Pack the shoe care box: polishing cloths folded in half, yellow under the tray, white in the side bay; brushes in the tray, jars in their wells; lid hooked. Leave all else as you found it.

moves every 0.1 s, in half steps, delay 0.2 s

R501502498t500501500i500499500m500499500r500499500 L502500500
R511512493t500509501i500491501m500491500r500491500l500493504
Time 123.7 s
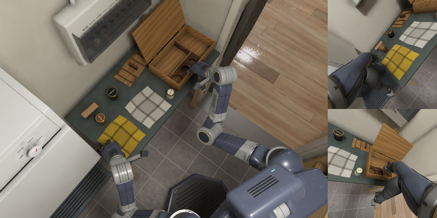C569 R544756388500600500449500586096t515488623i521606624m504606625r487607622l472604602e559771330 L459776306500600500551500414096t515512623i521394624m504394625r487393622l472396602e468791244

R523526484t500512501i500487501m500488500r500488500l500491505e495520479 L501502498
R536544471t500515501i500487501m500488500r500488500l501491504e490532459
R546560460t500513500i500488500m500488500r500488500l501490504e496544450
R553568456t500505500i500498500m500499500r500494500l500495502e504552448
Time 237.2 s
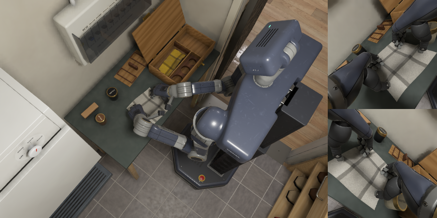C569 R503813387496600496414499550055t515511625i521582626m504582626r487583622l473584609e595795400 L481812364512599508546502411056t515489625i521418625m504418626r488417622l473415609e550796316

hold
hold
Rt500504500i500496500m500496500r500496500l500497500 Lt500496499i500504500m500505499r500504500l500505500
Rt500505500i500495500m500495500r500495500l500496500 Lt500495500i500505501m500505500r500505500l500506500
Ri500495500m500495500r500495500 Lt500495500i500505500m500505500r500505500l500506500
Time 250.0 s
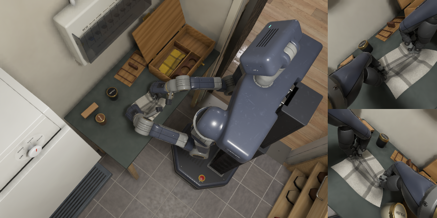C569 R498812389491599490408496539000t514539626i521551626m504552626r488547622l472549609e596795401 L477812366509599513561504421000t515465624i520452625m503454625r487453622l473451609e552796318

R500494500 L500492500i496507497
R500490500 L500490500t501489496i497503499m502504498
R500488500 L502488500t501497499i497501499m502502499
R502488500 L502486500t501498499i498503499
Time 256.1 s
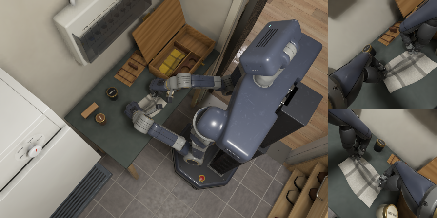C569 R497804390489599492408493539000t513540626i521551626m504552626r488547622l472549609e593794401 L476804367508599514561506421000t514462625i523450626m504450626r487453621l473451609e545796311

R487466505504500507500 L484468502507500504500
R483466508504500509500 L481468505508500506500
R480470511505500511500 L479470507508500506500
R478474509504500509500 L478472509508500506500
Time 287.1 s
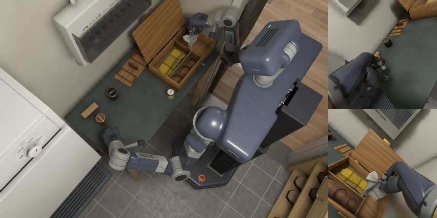C569 R546759458484598508414482549000t512536625i518551625m505551626r487547622l472549609e600786439 L454790329495599513540514410021t515471624i521436626m504436625r488435621l473433609e525788292

R556542519501520498500
R542552504500514498500
R528558495500506500500
R519550493500504500500
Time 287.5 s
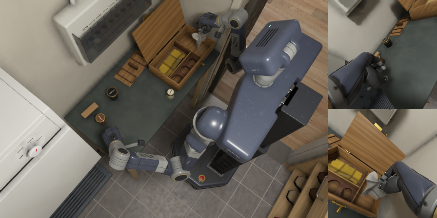C569 R557767462486598510421483559000t512536625i518551625m505551626r487547622l472549609e608792427 L454790329495599513540514410021t515471624i521436626m504436625r488435621l473433609e525788292

R513536493
R505520497
R502508500
hold
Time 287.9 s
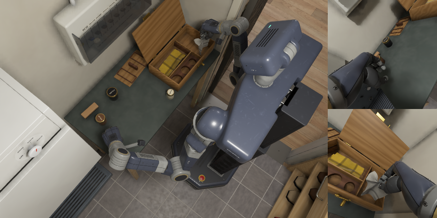C569 R560775461486598510422483561000t512536625i518551625m505551626r487547622l472549609e611796413 L454790329495599513540514410021t515471624i521436626m504436625r488435621l473433609e525788292

hold
hold
hold
hold
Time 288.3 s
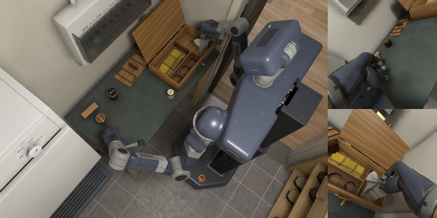C569 R560775461486599510422483561000t512536625i518551625m505551626r487547622l472549609e611796413 L454790329495599513540514410021t515471624i521436626m504436625r488435621l473433609e525788292

hold
hold
hold
hold
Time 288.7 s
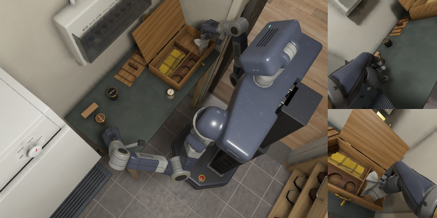C569 R560775461486599510422483561000t512536625i518551625m505551626r487547622l472549609e611796413 L454790329495599513540514410021t515471624i521436626m504436625r488435621l473433609e525788292

hold
hold
hold
hold
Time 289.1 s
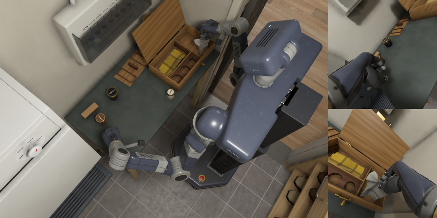C569 R560775461486599510422483561000t512536625i518551625m505551626r487547622l472549609e611796413 L454790329495599513540514410021t515471624i521436626m504436625r488435621l473433609e525788292

hold
hold
R503508495
R504516493
R503524495
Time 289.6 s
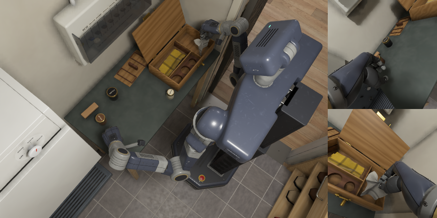C569 R560775461486598511422483561000t512536625i518551625m505551626r487547622l472549609e611796412 L454790329495599513540514410021t515471624i521436626m504436625r488435621l473433609e525788292

R500530500
R492528508500500498500
R485524516
R482522519500500498500
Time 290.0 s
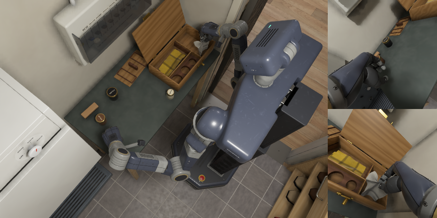C569 R560780461487599510422483561000t512536625i518551625m505551626r487547622l472549609e613796405 L454790329495599513540514410021t515471624i521436626m504436625r488435621l473433609e525788292

R482522519498500499500
R484522520498500499500
R484522520500500498500
R486524520500502498500
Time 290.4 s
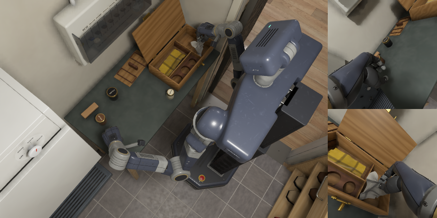C569 R555785465488599509422485561000t512536625i518551625m505551626r487547622l472549609e612796406 L454790329495599513540514410021t515471624i521436626m504436625r488435621l473433609e525788292

R486524518498502499500
R486524518497500497500
R486526518497500497500
R488526517497500497500
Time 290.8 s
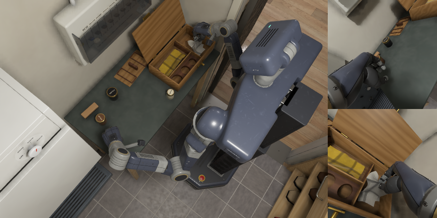C569 R552789469490599508422487561000t512536625i518551625m505551626r487547622l472549609e612796408 L454790329495599513540514410021t515471624i521436626m504436625r488435621l473433609e525788292

R489526515499500496500
R489528515499500496500
R489528515497500497500
R491528514497500497500
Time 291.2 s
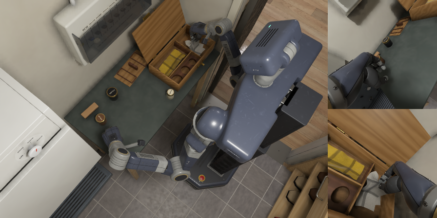C569 R549794472493600506422491562000t512536625i518551625m505551626r487547622l472549609e611796410 L454790329495599513540514410021t515471624i521436626m504436625r488435621l473433609e525788292

R493530512497500497500
R494532510
R496532507498500499500
R497530505497500497500
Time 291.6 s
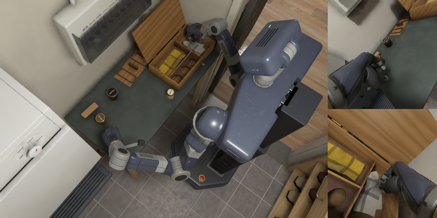C569 R547800475496600503421495562000t512536625i518551625m505551626r487547622l472549609e611796412 L454790329495599513540514410021t515471624i521436626m504436625r488435621l473433609e525788292

R497528505497500495500
R497522503
R499516502498500499500
R502510500
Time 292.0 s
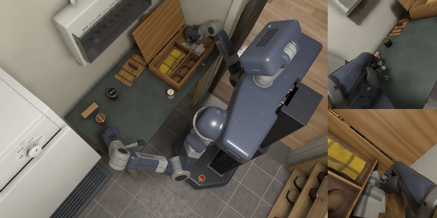C569 R546807477499600501421499561000t512536625i518551625m505551626r487547622l472549609e611796412 L454790329495599513540514410021t515471624i521436626m504436625r488435621l473433609e525788292

hold
hold
hold
hold
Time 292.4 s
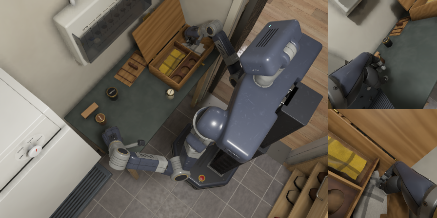C569 R546809477500600500421500561000t512536625i518551625m505551626r487547622l472549609e611796411 L454790329495599513540514410021t515471624i521436626m504436625r488435621l473433609e525788292

hold
R503492497
R507480494
R510468491502500501500
R511460487
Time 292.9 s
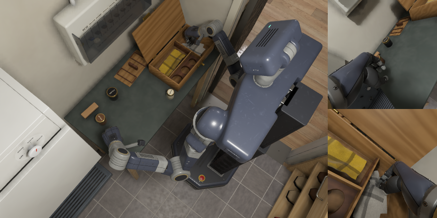C569 R546808477500600500421500561000t512536625i518551625m505551626r487547622l472549609e611796412 L454790329495599513540514410021t515471624i521436626m504436625r488435621l473433609e525788292

R515458486
R517458484500500502500
R519460483503500503500
R518462481
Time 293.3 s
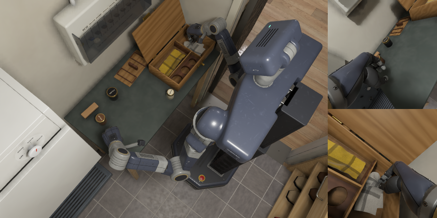C569 R549799474499600501421498561000t512536625i518551625m505551626r487547622l472549609e610796413 L454790329495599513540514410021t515471624i521436626m504436625r488435621l473433609e525788292

R518462481500500502500
R518462481500500502500
R522464478500500502500
R523466478502500501500
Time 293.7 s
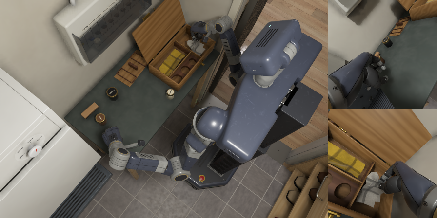C569 R552791471497600503421496561000t512536625i518551625m505551626r487547622l472549609e610796414 L454790329495599513540514410021t515471624i521436626m504436625r488435621l473433609e525788292

R522464478
R521464476500500502500
R524470474
R528476473
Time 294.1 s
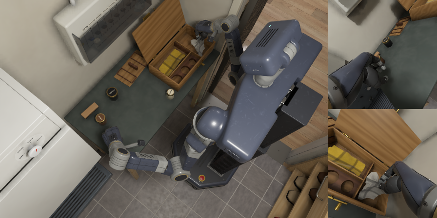C569 R556783466496600504421494561000t512536625i518551625m505551626r487547622l472549609e610795416 L454790329495599513540514410021t515471624i521436626m504436625r488435621l473433609e525788292

R530486472
R531498474
R524504480498500499500
R518504488
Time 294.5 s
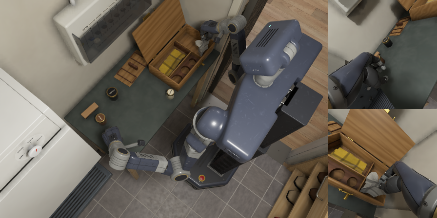C569 R563777459495600504421493562000t512536625i518551625m505551626r487547622l472549609e610795415 L454790329495599513540514410021t515471624i521436626m504436625r488435621l473433609e525788292

R511504493500500498500
R503504497500500498500
hold
hold
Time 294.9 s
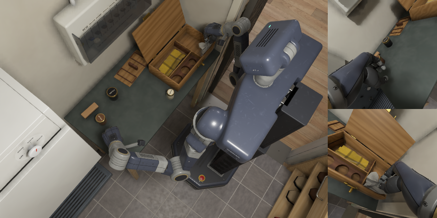C569 R566777457496600504421494562000t512536625i518551625m505551626r487547622l472549609e610796413 L454790329495599513540514410021t515471624i521436626m504436625r488435621l473433609e525788292

R500508502
R500518502
R497526503
R494528508
